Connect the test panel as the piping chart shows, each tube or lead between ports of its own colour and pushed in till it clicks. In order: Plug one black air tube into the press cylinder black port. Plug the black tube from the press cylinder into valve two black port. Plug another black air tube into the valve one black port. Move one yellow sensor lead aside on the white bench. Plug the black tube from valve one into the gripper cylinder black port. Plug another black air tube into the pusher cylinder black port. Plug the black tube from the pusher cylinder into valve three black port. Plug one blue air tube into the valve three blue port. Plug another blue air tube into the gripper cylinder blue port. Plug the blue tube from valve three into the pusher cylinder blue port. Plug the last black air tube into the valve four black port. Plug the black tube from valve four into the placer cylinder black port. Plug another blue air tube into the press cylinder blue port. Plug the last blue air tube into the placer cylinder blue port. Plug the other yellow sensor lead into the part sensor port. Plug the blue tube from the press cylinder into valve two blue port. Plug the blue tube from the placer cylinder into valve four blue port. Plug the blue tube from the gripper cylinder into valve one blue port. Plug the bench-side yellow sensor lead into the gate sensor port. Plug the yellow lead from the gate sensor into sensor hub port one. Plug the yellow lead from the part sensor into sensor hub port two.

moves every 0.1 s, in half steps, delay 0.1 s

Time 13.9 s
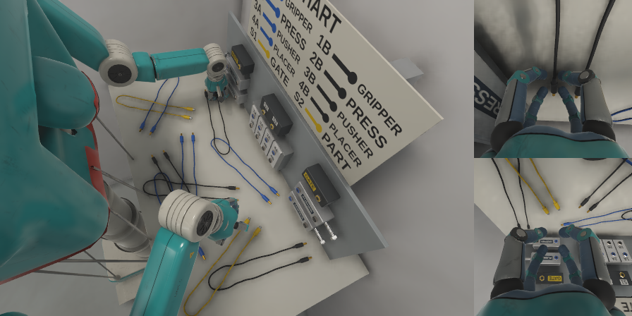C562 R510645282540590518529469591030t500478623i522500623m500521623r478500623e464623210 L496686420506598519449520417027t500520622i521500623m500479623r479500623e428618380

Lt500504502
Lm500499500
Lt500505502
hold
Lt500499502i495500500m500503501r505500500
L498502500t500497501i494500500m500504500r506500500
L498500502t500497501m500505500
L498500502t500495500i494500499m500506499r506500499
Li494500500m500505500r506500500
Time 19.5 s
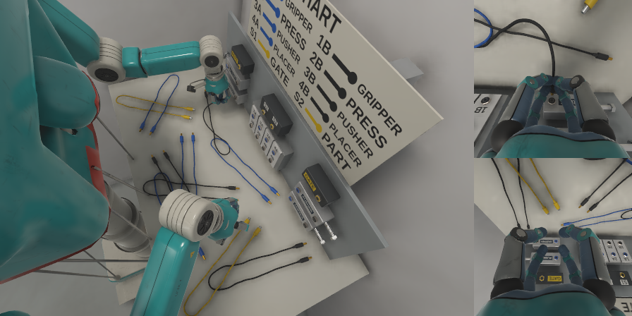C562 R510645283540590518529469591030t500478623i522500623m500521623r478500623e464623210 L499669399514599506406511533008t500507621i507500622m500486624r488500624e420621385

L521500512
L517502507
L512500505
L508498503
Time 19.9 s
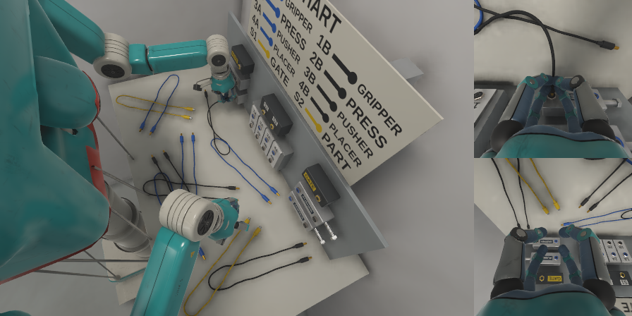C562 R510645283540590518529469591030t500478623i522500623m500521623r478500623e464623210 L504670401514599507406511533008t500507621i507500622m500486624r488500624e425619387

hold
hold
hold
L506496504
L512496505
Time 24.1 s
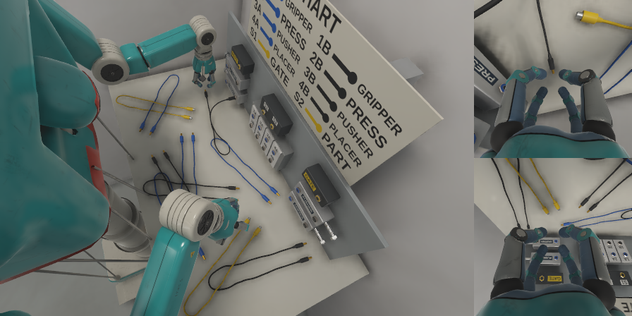C562 R510645283540590518529469591030t500478623i522500623m500521623r478500623e464623210 L484672422500600504431503428030t500522623i522500623m500478623r478500623e420622384

hold
hold
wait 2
L503512492506492500500
L505526486512482501500
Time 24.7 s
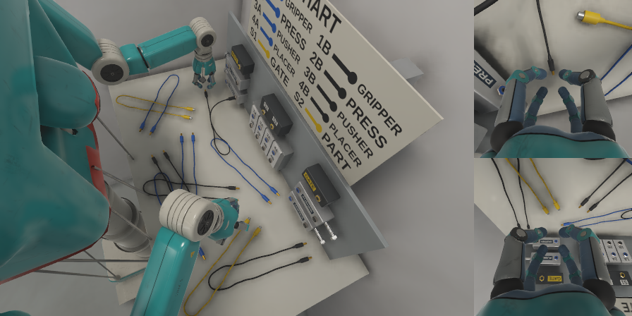C562 R510645283540590518529469591030t500478623i522500623m500521623r478500623e464623210 L484672421501600504431503427030t500522623i522500623m500478623r478500623e420622384

L505538482516478503500
L505542482516480503500
L505540486512484501500
L503534492508490501500
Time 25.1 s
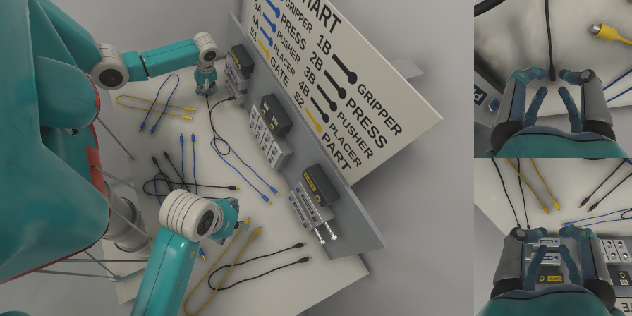C562 R510645283540590518529469591030t500478623i522500623m500521623r478500623e464623210 L485680418497599514442510419030t500522623i522500623m500478623r478500623e421622380

L500522496
L500510498
L500502500
hold
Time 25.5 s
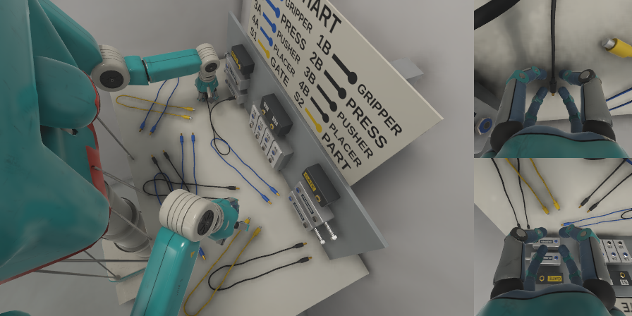C562 R510645283540590518529469591030t500478623i522500623m500521623r478500623e464623210 L485686417496598517446513417030t500521623i521500623m500478623r478500623e422622378

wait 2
Lt500501501
hold
Li501500501
Lt500502501
Lt500497500i496500500m500505500r504500500
Lt500495500i495500500r505500500
L498500500i495500500m500506500r505500500
Lt500495500i495500500m500506500r506500500
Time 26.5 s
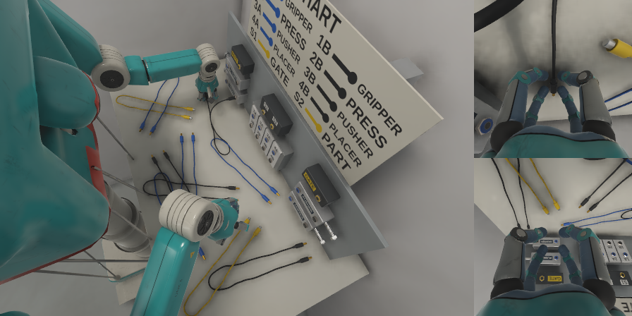C562 R510645283540590518529469591030t500478623i522500623m500521623r478500623e464623210 L486686417496598517446512417025t500519623i519500623m500481623r481500623e422622379

Lt500495500i495500500m500506500r505500500
Li495500500m500506500r506500500
Lt500495500i495500500m500501499r501500499
Lt500495500i495500500
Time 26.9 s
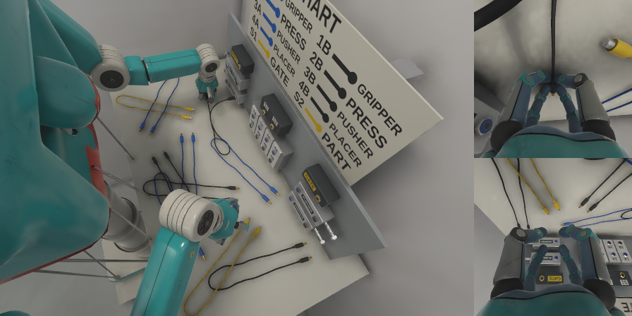C562 R510645283540590518529469591030t500478623i522500623m500521623r478500623e464623210 L486686417496598517446513417014t500513623i513500623m500486624r486500624e422622378

Lt500501500i495500500r500500499
Lt500494496i491500495m500512495r511500495
Lt500492495i489500493m500515494r514500494
Li488500493m500515494r514500494
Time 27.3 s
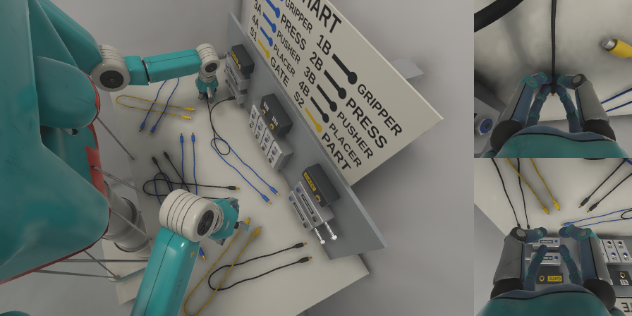C562 R510645283540590518529469591030t500478623i522500623m500521623r478500623e464623210 L486686417496598517446513417011t500511623i510500623m500487623r486500623e422622378

Lt500492496i488500493m500516492r516500493
Lt500492495i488500493m500517491r517500491
Lt500491495i487500492m500518490r518500490
L498498500t500491495i486500491m500519489r519500489
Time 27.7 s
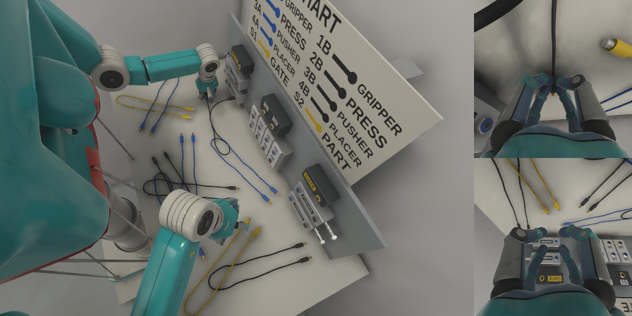C562 R510645283540590518529469591030t500478623i522500623m500521623r478500623e464623210 L486686417496598517446513417007t500507621i508500622m500487624r486500624e422622378

L498490500t500491495i485500490m500521488r520500488
L500478498i484500489m500522487r522500487
L504448494500504500500t500490494i483500489m500523486r523500486
L505422486498512500500t500489493i482500487m500524484r524500485
L510406475496520500500t500488493i481500487m500525484r525500484
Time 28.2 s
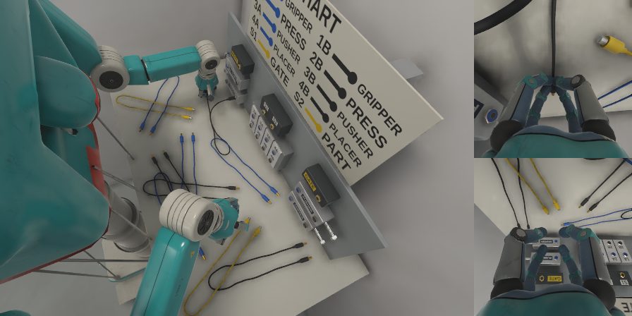C562 R510645283540590518529469591030t500478623i522500623m500521623r478500623e464623210 L486681417496598517445512418007t500507621i508500622m500487624r486500624e422622378

L515402463496526500500t500487492i479500485m500526482r526500483
L520408449496532500500
L525420440494538500500
L528438430494540500500
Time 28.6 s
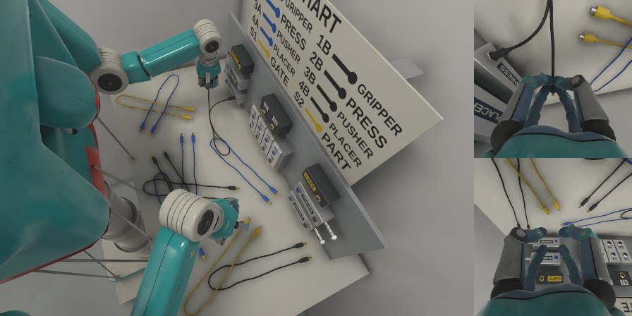C562 R510645283540590518529469591030t500478623i522500623m500521623r478500623e464623210 L489661409500599515430511429007t500507621i508500622m500487624r486500624e422622376

L530454424496542498500
L532470418498542498500
L535482416498542498500
L537498415498544498500
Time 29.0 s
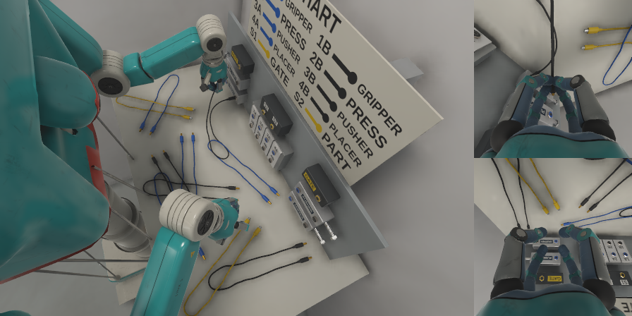C562 R510645283540590518529469591030t500478623i522500623m500521623r478500623e464623210 L495651393506599511412510454007t500507621i508500622m500487624r487500624e426621372

L537508417498544498500e510494495
L535518416500544498500e510494501
L534526420500544498500e512494497
L534534422500544498500e518490503
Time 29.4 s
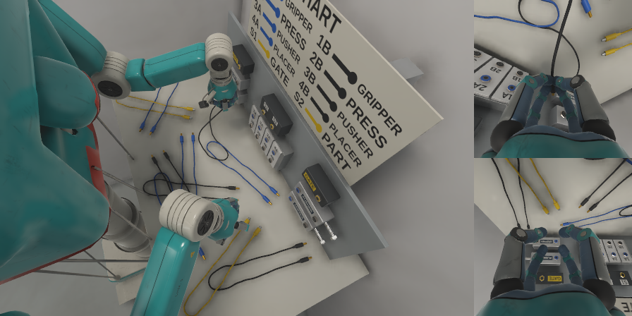C562 R510645283540590518529469591030t500478623i522500623m500521623r478500623e464623210 L503652375510599509402511485006t500507621i508500622m500487624r487500624e429620370

L534540428502544498500e522486504
L533546438502544500500
L532548446502542500500e530480498
L527540466502534500500e529480510
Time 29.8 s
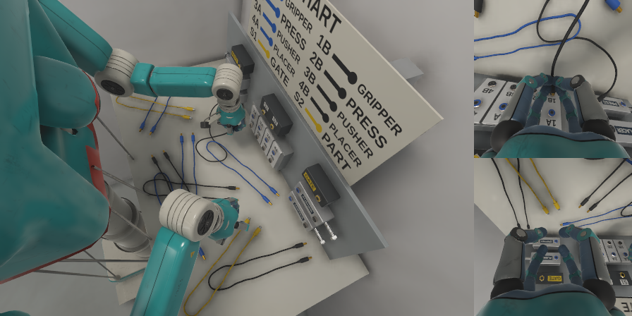C562 R510645283540590518529469591030t500478623i522500623m500521623r478500623e464623210 L510660361513599507402512514006t500507621i508500622m500487624r487500624e433617369

L519530485500524500500e523484510
L512516497500512500500
L506504500500506500500
hold
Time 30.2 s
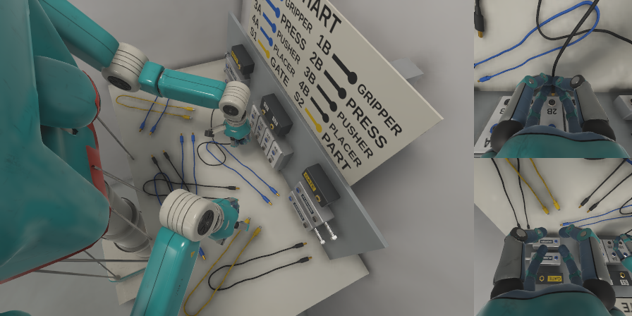C562 R510645283540590518529469591030t500478623i522500623m500521623r478500623e464623210 L516669354513599505407511536006t500507621i508500622m500487624r487500624e439613370

L498498500
hold
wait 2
L508498503500500498500
L517498507500500496500
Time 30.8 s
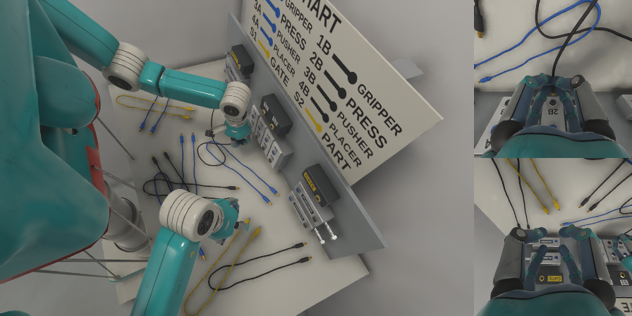C562 R510645283540590518529469591030t500478623i522500623m500521623r478500623e464623210 L516669354513599505408511537006t500507621i508500622m500487624r487500624e439613371

L523498510502500496500
L525498510502500496500
L521500510
L515502507
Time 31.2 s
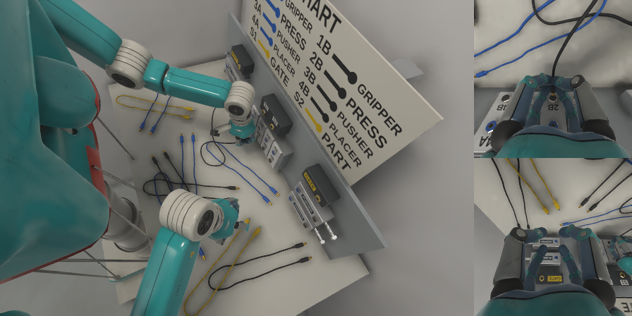C562 R510645283540590518529469591030t500478623i522500623m500521623r478500623e464623210 L521669356516599506408513537006t500507621i508500622m500487624r487500624e442610371

L510500505
L508498503
hold
hold
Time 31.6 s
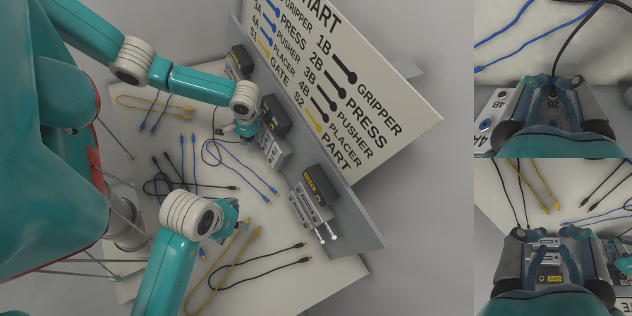C562 R510645283540590518529469591030t500478623i522500623m500521623r478500623e464623210 L524670357516599506408513537006t500507621i508500622m500487624r487500624e445608370

hold
L504496502
L510496505
L513496507
L517494509
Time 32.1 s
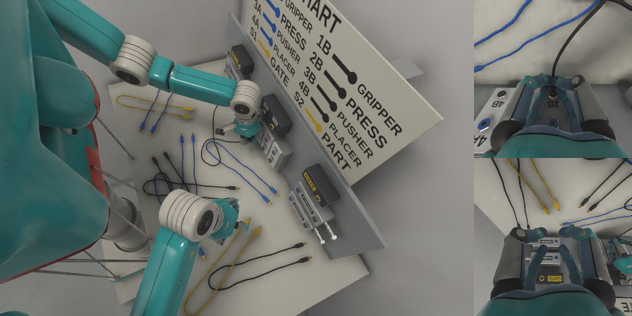C562 R510645283540590518529469591030t500478623i522500623m500521623r478500623e464623210 L524670358516599506408513537006t500507621i508500622m500487624r487500624e446607370

L517494509
L519494510
hold
hold
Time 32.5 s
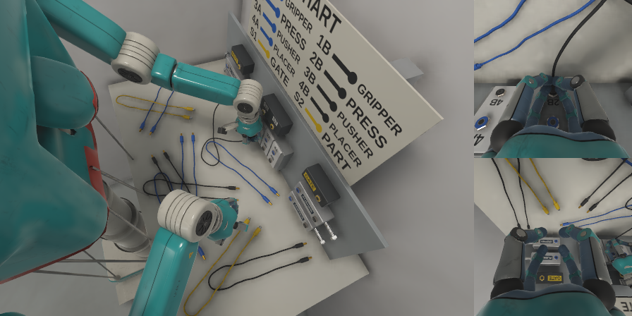C562 R509644282540590518529469591030t500478623i522500623m500521623r478500623e464623210 L526670358515599505408512537006t500507621i508500622m500487624r487500624e448605370

hold
hold
L502496502
L492498497
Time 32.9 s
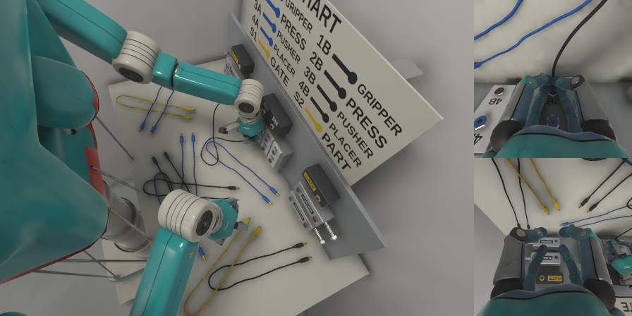C562 R509644282540590518529469591030t500478623i522500623m500521623r478500623e464623210 L526670358515599505408512537006t500507621i508500622m500487624r487500624e448604370

L490498497
hold
hold
hold
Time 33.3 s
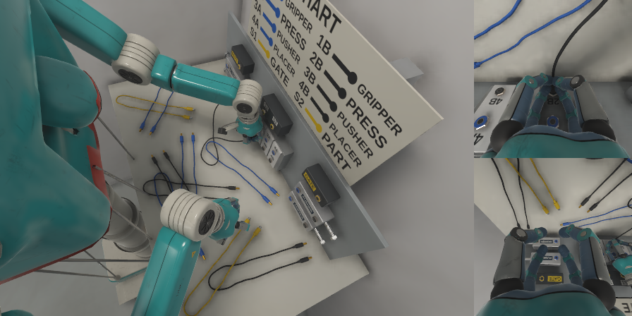C562 R510645283540590518529469591030t500478623i522500623m500521623r478500623e464623210 L526670358517598506408514537006t500507621i508500622m500487624r487500624e446606370

Le501498514
L492496497e506492531
Le509486535
L492496497500498500500e511482535
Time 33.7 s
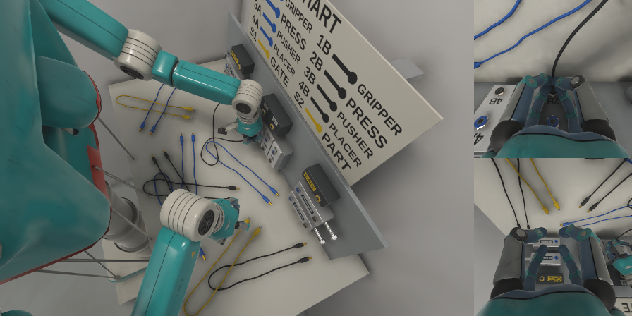C562 R510645283540590517529469591030t500478623i522500623m500521623r478500623e464623210 L526670358517598506408514538006t500507621i508500622m500487624r487500624e447605373

Le513480533
Le514478531
Le516476529
L494496498e518472525
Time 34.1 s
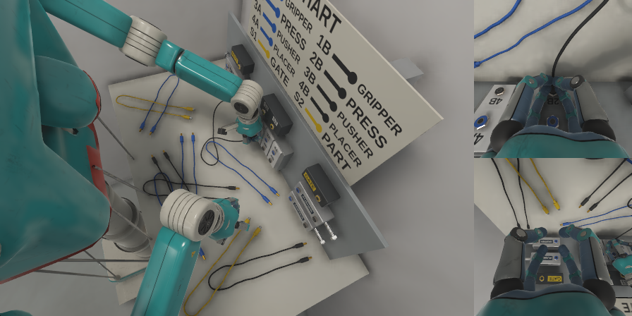C562 R510645283540590518529469591030t500478623i522500623m500521623r478500623e464623210 L526670358517598506408514537006t500507621i508500622m500487624r487500624e450601380

Le518470523
Lt500489493i480500486m500526483r525500484e517472517
L498496500t500495496i489500492m500518489r517500489
L500496502t500507500i503500498m500502496r502500496
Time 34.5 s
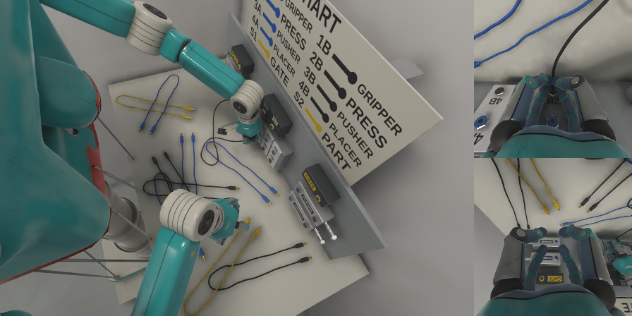C562 R510645283540590518529469591030t500478623i522500623m500521623r478500623e464623210 L526670358517598506408514537006t500507621i508500622m500487624r487500624e454595385

L498498502t500514502i513500501m500492499r492500499
L496496500t500516503i515500502m500491499r491500500
L492494497m500490500r491500501
L490488495t500504501i506500501m500495501r496500501
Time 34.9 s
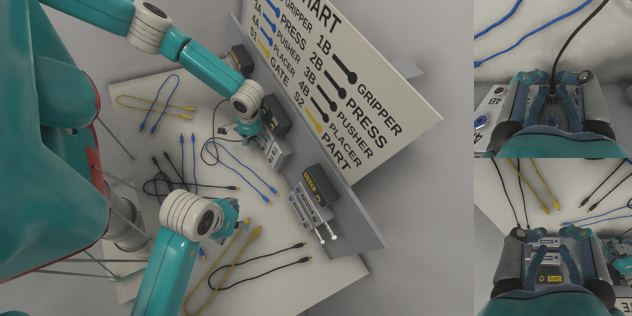C562 R510645283540590518529469591030t500478623i522500623m500521623r478500623e464623210 L525669358517598506408513537026t500520623i519500622m500481623r481500623e454594385

L487472491500502502500m500499500
L481456480498506502500t500499500
L477442456498514504500m500501500
L475442434496522506500i499500500e512482505
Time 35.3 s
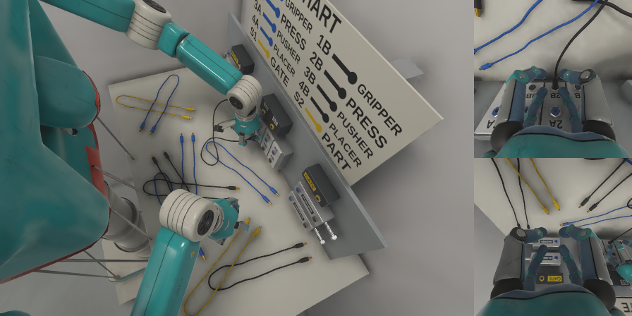C562 R510645283540590518529469591030t500478623i522500623m500521623r478500623e464623210 L522663355516599504409513540031t500522623i522500623m500478623r478500623e453594389

L475458414494528506500
L473484408496530506500
L475508404497530508500
L479530406499528508500
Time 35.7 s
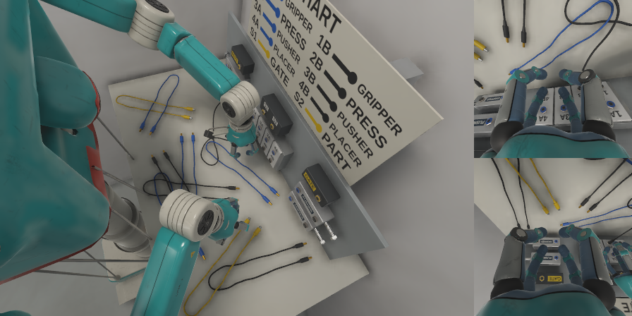C562 R510645283540590518529469591030t500478623i522500623m500521623r478500623e464623210 L516657337512599498419511557030t500522623i521500623m500478623r478500623e456592386

L482548416501524508500
L483558430503522508500e507502416
L489548457502514506500e507494436
L497522484
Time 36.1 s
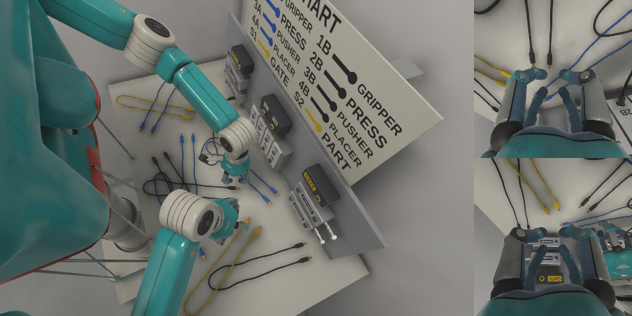C562 R510645283540590517529469591030t500478623i522500623m500521623r478500623e464623210 L513668320505600498430505571030t500522623i521500623m500478623r478500623e458593369

hold
L498498502500500500500
hold
hold
L494514502500502494500
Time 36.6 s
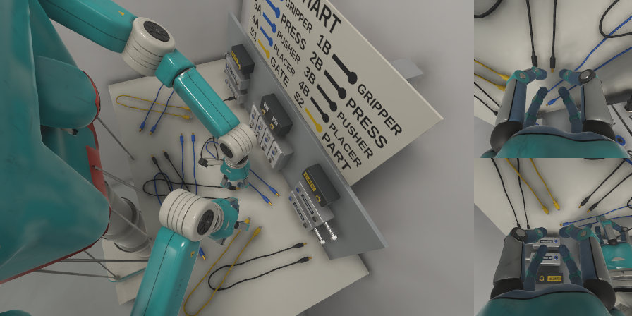C562 R510645283540590518529469591030t500478623i522500623m500521623r478500623e464623210 L512669319505600498430505571030t500522623i521500623m500478623r478500623e458592365

L486532501501504488500
L480546500501506486500
L482554499499506486500
L486552499499504488500
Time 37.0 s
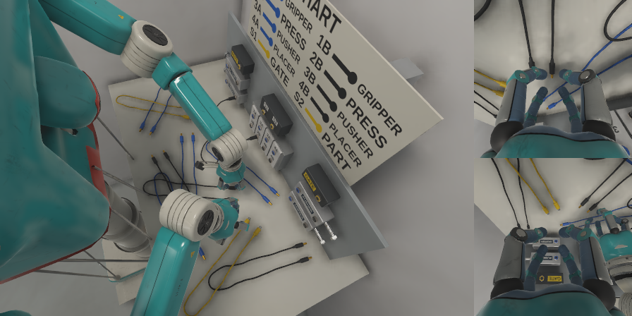C562 R510645283540590518529469591030t500478623i522500623m500521623r478500623e464623210 L510676320511599498433509573030t500522623i521500623m500478623r478500623e455596367

L490542501501502492500
L496522500
hold
hold
